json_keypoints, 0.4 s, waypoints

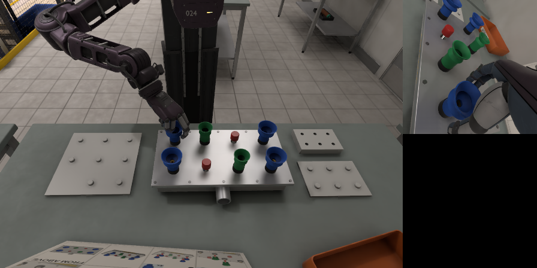R 469 -140 117, 8 0 -100, 70 72 6, 63, tips 13 1 104, 21 78 105, 5 77 105, -8 34 50, -18 34 45. Base. Camera 914 -160 583, -65 15 -74, 19 98 3
{"arm": {"points": [458.8, -139.6, 236.6, 439.9, -169.8, 114.6, 497.9, -110.0, 119.3], "thumb": [13.0, 1.1, 104.1], "index": [21.0, 77.6, 105.1], "middle": [4.8, 76.7, 105.1], "ring": [-8.0, 34.1, 50.2], "little": [-18.1, 34.1, 45.3]}, "base": [0.0, 0.0, 0.000]}

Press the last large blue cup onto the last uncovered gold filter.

{"arm": {"points": [458.9, -138.8, 240.9, 440.1, -169.3, 119.1, 497.6, -109.9, 123.5], "thumb": [13.0, 2.1, 104.1], "index": [20.0, 76.6, 105.1], "middle": [4.7, 77.7, 104.8], "ring": [-8.0, 33.8, 55.2], "little": [-18.1, 34.1, 48.3]}, "base": [-0.3, -0.6, -0.001]}
